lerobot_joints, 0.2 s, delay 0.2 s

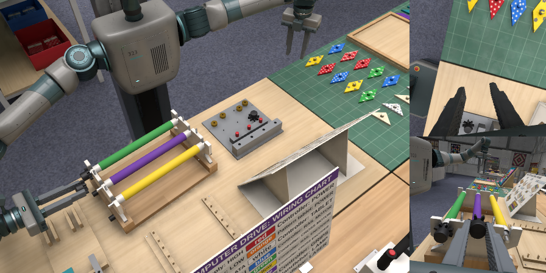R joints 61 70 -54 74 -22 99 -87, 530 -414 1025, -15 97 -18, 99 15 -1, 28. L joints 116 83 -84 117 109 -116 -21, 397 498 1060, 0 0 -100, 87 50 0, 45. Torso joints 605. Base. Camera 1224 -318 1902, -58 28 -76, 49 87 -6
{"right_j1.pos": 60.5, "right_j2.pos": 70.1, "right_j3.pos": -54.1, "right_j4.pos": 73.7, "right_j5.pos": -21.5, "right_j6.pos": 99.2, "right_j7.pos": -86.5, "right_grip.pos": 22, "left_j1.pos": 115.7, "left_j2.pos": 83.0, "left_j3.pos": -83.5, "left_j4.pos": 117.4, "left_j5.pos": 108.9, "left_j6.pos": -116.4, "left_j7.pos": -21.1, "left_grip.pos": 35, "t1.pos": 605.5, "forward.pos": 0.0, "left.pos": 0.0, "turn_left.pos": 0.0}

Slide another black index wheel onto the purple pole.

{"right_j1.pos": 52.9, "right_j2.pos": 66.9, "right_j3.pos": -53.8, "right_j4.pos": 67.3, "right_j5.pos": -14.9, "right_j6.pos": 102.3, "right_j7.pos": -94.2, "right_grip.pos": 0, "left_j1.pos": 115.7, "left_j2.pos": 83.1, "left_j3.pos": -83.5, "left_j4.pos": 117.5, "left_j5.pos": 108.9, "left_j6.pos": -116.4, "left_j7.pos": -21.1, "left_grip.pos": 35, "t1.pos": 605.5, "forward.pos": 0.0, "left.pos": 0.1, "turn_left.pos": 0.0}
